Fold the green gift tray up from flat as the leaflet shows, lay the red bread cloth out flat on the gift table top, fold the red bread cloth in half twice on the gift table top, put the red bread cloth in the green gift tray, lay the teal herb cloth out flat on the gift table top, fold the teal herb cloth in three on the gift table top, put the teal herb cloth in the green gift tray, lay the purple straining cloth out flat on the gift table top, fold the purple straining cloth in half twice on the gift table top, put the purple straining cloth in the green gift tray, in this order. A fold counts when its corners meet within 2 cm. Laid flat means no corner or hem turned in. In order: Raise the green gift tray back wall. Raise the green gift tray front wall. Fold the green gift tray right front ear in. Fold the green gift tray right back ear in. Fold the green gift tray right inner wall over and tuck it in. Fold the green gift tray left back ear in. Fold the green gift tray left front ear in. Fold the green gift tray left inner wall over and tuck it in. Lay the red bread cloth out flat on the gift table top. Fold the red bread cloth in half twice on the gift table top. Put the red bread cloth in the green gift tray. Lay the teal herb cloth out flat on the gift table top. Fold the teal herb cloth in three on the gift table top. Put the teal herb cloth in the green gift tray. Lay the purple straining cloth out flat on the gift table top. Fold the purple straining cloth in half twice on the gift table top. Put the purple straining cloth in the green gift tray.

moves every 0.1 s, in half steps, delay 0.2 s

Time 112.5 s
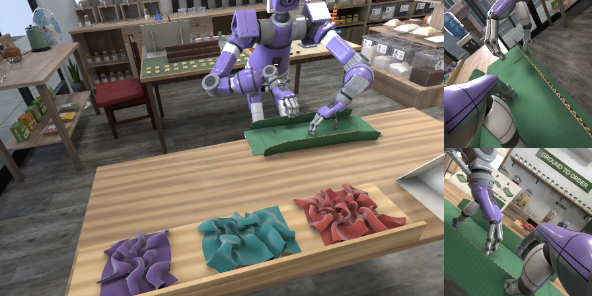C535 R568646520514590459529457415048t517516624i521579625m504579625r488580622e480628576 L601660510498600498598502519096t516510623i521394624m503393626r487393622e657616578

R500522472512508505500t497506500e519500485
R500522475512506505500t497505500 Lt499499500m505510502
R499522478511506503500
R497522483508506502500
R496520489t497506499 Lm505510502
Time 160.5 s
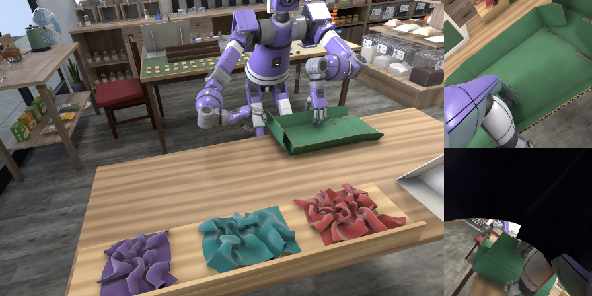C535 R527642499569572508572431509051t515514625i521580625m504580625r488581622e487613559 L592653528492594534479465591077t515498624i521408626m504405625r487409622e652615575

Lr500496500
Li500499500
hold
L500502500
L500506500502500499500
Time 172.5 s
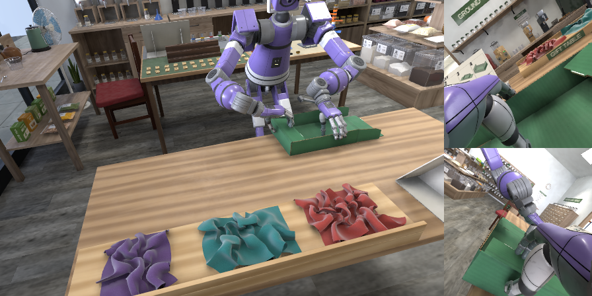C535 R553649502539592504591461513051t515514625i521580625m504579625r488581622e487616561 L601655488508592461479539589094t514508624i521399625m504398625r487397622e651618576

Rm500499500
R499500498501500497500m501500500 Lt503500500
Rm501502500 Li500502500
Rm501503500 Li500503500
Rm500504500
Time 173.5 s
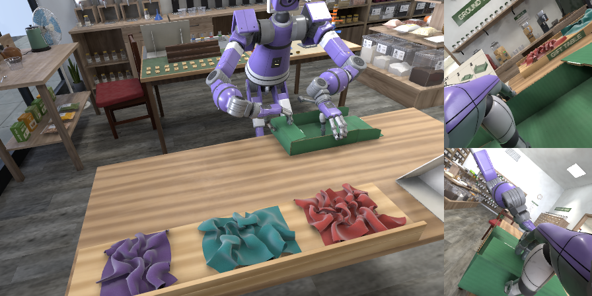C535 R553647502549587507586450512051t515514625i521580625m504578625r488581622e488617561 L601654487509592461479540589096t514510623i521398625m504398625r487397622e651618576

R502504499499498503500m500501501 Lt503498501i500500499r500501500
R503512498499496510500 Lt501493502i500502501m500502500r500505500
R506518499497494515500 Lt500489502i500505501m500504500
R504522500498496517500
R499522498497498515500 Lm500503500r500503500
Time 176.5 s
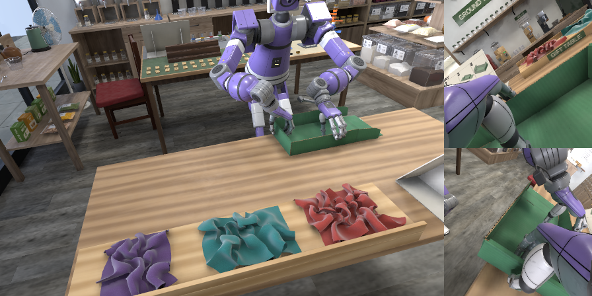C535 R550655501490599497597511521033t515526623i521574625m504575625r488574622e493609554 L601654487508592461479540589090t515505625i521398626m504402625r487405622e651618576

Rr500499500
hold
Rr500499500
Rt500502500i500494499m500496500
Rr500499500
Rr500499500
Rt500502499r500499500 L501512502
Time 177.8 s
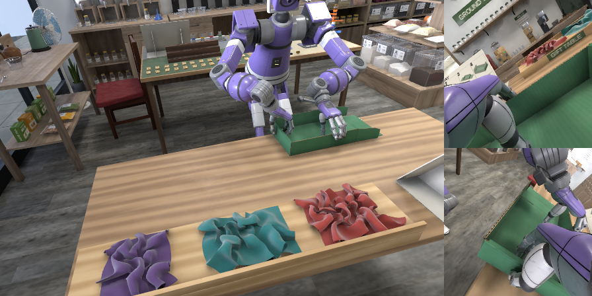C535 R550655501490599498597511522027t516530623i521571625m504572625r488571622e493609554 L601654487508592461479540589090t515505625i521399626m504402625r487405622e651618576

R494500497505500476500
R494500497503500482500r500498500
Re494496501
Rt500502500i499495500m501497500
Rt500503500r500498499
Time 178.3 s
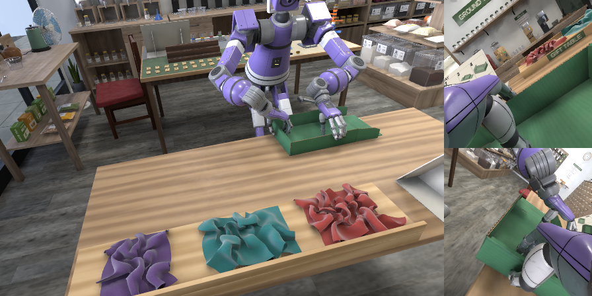C535 R550655501506600501597493522025t516531623i521570625m504571625r488570622e492611556 L601654487508592461479540589090t515505625i521399626m504402625r487405622e651618576

R499500498t500505499i499494499m500497499
Rt500507499i500492498m500496499r500498499
Rt500508498i500492498m500495499
Rt501508498i500492498
Rt501510497i500491498m500495499
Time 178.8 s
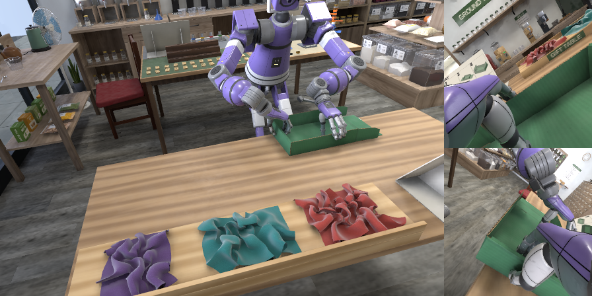C535 R550655501506600501597493522022t516532623i521568625m504570625r488569621e491610556 L601654487508592461479540589090t515505625i521399626m504402625r487405622e651618576

Rt501511497i500491498r500499500
Rt501510497i500492498
R502500499501500502500t500504499i500497500m500499500
R504502500500500504500t500501500i499500500m501500500
R508506502498500508500t500499500i500501500m500501500r500501500
R510512501497500511500t500499500i500502500m500502500r500502500
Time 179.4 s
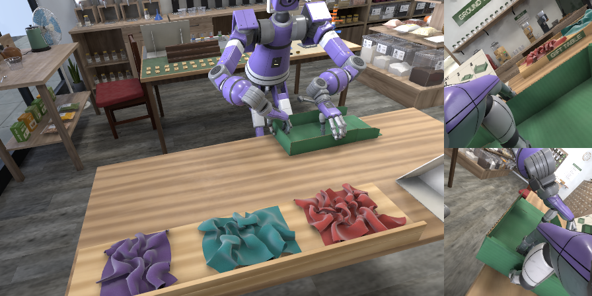C535 R550655501506600502597494522020t516533623i521567625m504568625r488568621e491610556 L601654487508592461479540589090t515505625i521399626m504402625r487405622e651618576

R510518501496500514500t500500499i500502500m500503500r500503500
R508520502497500515500t500499500i500503500m500503500r500504500
R505514501498500513500t500500499m500503499
Rt501502499m500502500r500501500
Rt501503499i500500499r500499500
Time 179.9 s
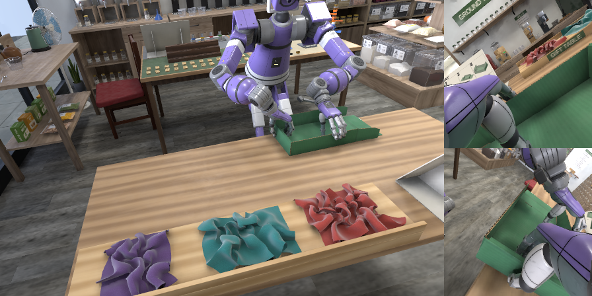C535 R551658501495600499597506522030t515526624i521571625m504572625r488571621e493610555 L601654487508592461479540589090t515505625i521399626m504402625r487405622e651618576

Rt501504499
hold
Rt501505499
Rt500501500i499500500r500501500
Rt501517496i499491499m500494499r500498500
Rt503532488i499481496m500489497r500496499
Rt505539482i500477493m500487496r500495499
Rr500495499
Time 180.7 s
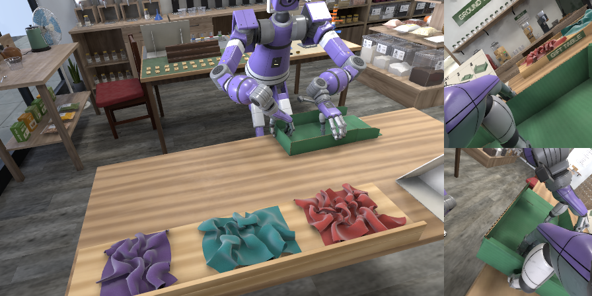C535 R551658501493600499597507522031t515527623i521572625m504573625r488572621e493610554 L601654487508592461479540589090t515505625i521399626m504402625r487405622e651618576

Rt504537482i499479492m500489496
Ri499479493r500496500
hold
Rr500496499
R506500499t504532484m500493498r500496499
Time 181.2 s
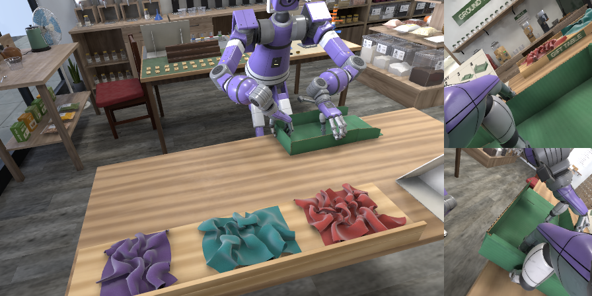C535 R551659501493600499597507522015t516535622i521565624m504566623r488566621e493610555 L601655487509592461479540589089t514505624i520399626m504402625r487405622e651618576

Rt503532483i499480493m500490498r500496499
R505498497501500497500t503527485i499481493m500491498
R501498497502500487500t503528484i499480492m501490497r500498500
R495498496505500476500t503530484i499480492r500498500
R493498495506500471500t503531483i499480491m501490496
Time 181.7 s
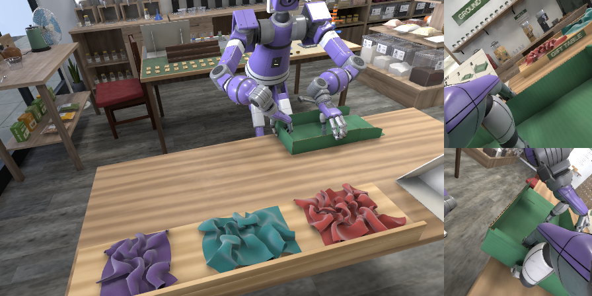C535 R551659501495600499597505522004t517541621i521560624m504561623r488562620e493610555 L601655487509592461479540589089t512505624i520400626m504402625r487405622e651618576

R490496494505502472500i499478491m500489496r500497499
R490496494505502472500
R493496495505500476500t503528484i501477490m501487494r501495499
R496498498504500486500
hold
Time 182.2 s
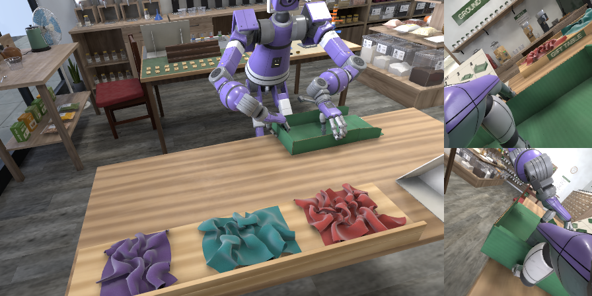C535 R550659501520598504596480522003t515543621i517561625m503562625r487563621e492613557 L601654487508592461479540589089t514505625i520400626m504402625r487405622e651618576

Ri493479490r500494498
hold
R500498500499500503500
R503498498498500513500t503529484i502478489m500487493r501493498
R506500499494502522500
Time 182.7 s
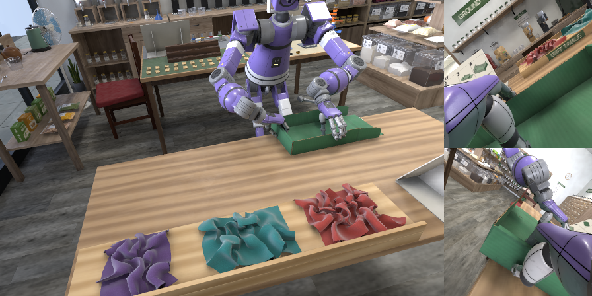C535 R549659501523597505595477521003t515543621i516560624m505561625r487562621e492614557 L601655487508592461479540589089t514505624i521400626m504402625r487405622e651618576

R509500500494502526500
R506502503494500526500i497481491
R505506501494500526500
R505508501496500521500
hold
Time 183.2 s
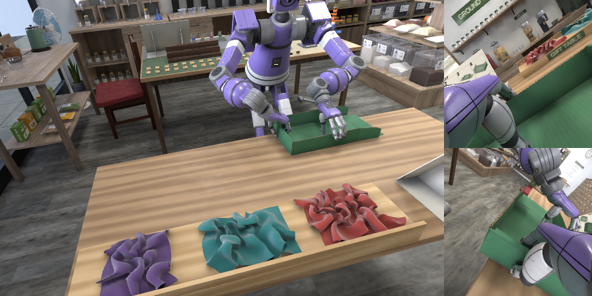C535 R550659500502600500598498522003t516541622i523558624m505559623r488560621e492612556 L601655487508592461479540589089t514505624i521400626m504402625r487405622e651618576

Rt504532482i498482492m500490495
hold
hold
L501498502e505494497
Re497496499 L501484502
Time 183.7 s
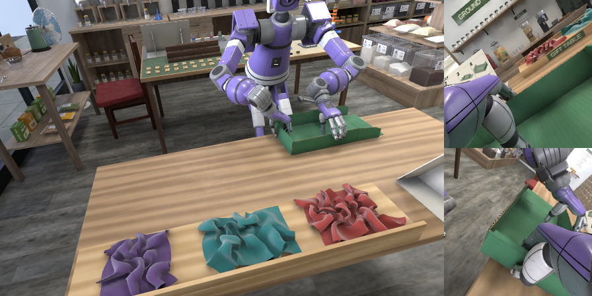C535 R550659501495600499597505522003t515540622i519558623m505559623r488560620e493610555 L601655487508592461479540589089t514505625i521400626m504402625r487405622e651618576

L500470500
L497462499500502500500t501501500i501496498m500498500r500494500
L493458500503508501500i500497499
L488452500505516501500t500499500i500495499m500499500r500497500
L487448498507518500500t500499500i500498499m500501500
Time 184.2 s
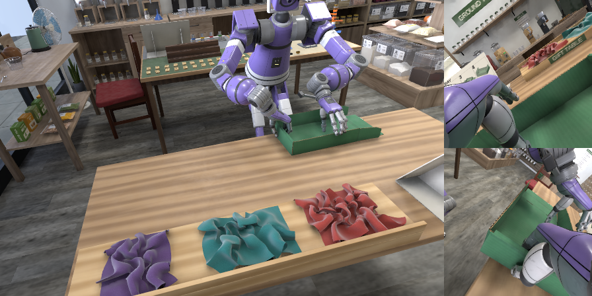C535 R550659501495600499597505522003t515540622i519558623m505559623r488560621e493610555 L601648488508592461480539590089t515506624i521403627m504401625r487402622e652616575

L485452497509520500500t500496500i500501499m500504500r500504500
L468466493509524500500t500492500i500506499m500509500r500509500e500466484
Rm500489494 L453484490512528500500t500489500m500512500r500511500
L443492489513530499500t500489500m500512500r500511500
L442492487512532498500t500490500i500505499m500512500r500511500
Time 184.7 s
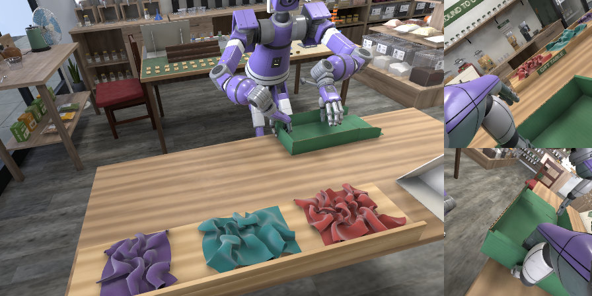C535 R550659501495600499597505522003t515540622i519558623m505559623r488560621e493610555 L596637488502594466496534594081t515501625i521406628m504405625r487404622e655608572

L442492487511532499500t500490500i500510500m500512500r500512500
L441492485512532500500t500497500i500504500m500505500r500505500
L441492485512532500500t500498500i500503500m500505500r500505500
L443494484511530499500t500498500i500504500m500505500r500505500
L451502487508526498500i500503500e461478481
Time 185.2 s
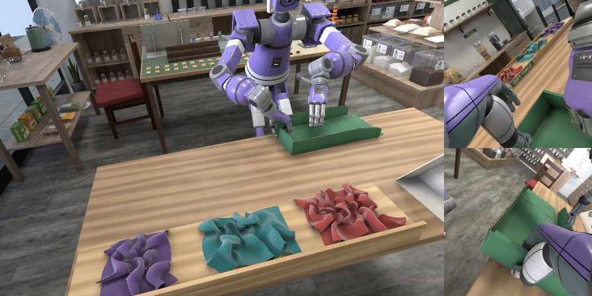C535 R550659501495600499597505522003t515540622i519558623m504559623r488560621e493610555 L580635485495597478524523594052t515487625i521416626m504423625r487421622e647602566

Ri501483493r500495498 L459508489505522497500t500496500i500504500m500505500r500506500
L463512491505520497500t500496500i500505500m500505500r500506500
L462514490505520497500t500496500m500505500r500506500
L462514490505520497500t500495500i500505500m500505500r500506500
L462514490503520498500t500495500i500506500m500505500r500506500
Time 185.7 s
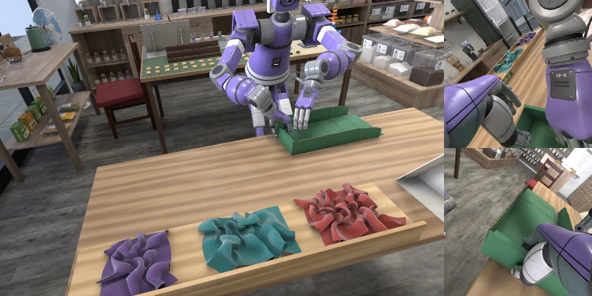C535 R550659501495600499597505522003t515540622i520558623m504559623r488559620e493610555 L566636482494599487548514587042t515483625i521421626m504431625r487430622e636598561

L462514490503518498500t500495500i501506500m500505500r500506500
L466512492505518497500t500494500i501507500m500505500r500506500
L478508494t500494500i500507500m500505500r500506500
L494504497t500494500i500507500m500505500r500506500
Rt504531483i500484494 Lt500494500i500507500m500505500r500506499
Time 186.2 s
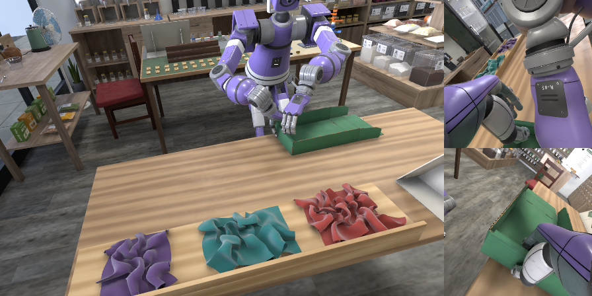C535 R550659501495600499597505522003t515540622i520558624m504559623r488559620e493610555 L556640480495600493563509577026t515475625i521430626m504438625r487439622e623596559

Lt500494500i500507500m500505500r500506499
Lt500494500i500507500m500505500r500505500
Lt500494500i500507500m500505500
Lt499494500i500507500m500504500r500502500
L501502497t499494499i500507499
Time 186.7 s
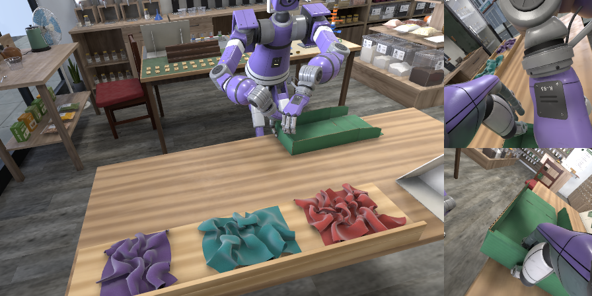C535 R550659500495600499597505522003t515540622i522558624m504559623r488559620e493610555 L556640480495600493563509577008t516466625i521441626m504446626r487448622e621596559

Lt500494499i500506499
Lt501494498i500505498m500502499
Lt502482493i499511496m500506497
Lt504469484i498519491m501510495
Ri499485494m501488494r500494497 L499504498t506461476i497524487m501512493
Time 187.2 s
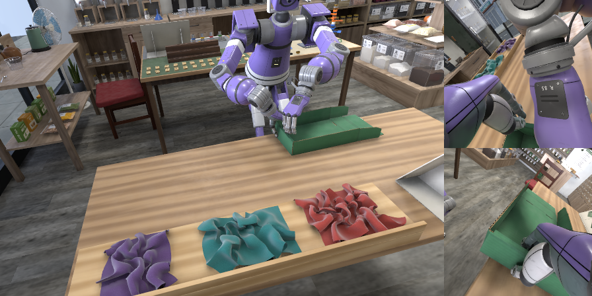C535 R550659500495600499597505522003t515540622i522558624m504559623r488559620e493610555 L556640479495600493563509577000t515459624i521449625m504450625r487449622e621596559

L499510498
L500516500
L500518500t507467478
L502518499
L499512498e502498499
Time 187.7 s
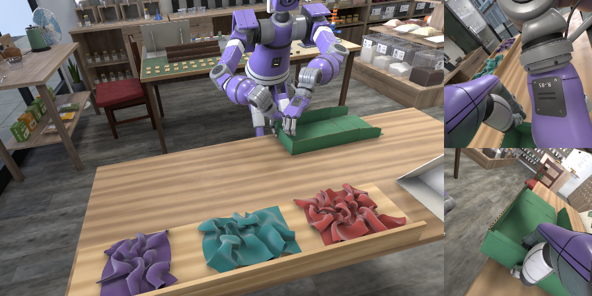C535 R550659500495600499597505522003t515540622i523558624m505559623r487559620e493610555 L556642479495600493563509577000t514453622i522449625m505451625r487449622e621597559

L500508500e503492498
L500510500e502494499
L500512500e500498500
L500516500
Lm500510495
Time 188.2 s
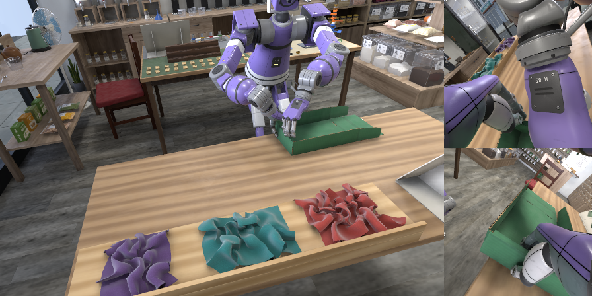C535 R550659500495600499597505522003t515540622i523558624m505559623r487559620e493610554 L556644479494600492563509577000t514452622i522449625m505452623r487449622e621597559

hold
Rt505531484m500488493
L501516502
hold
R498506501 L501508502
L500494500i497525486
R498504501 L500478500
L499466498
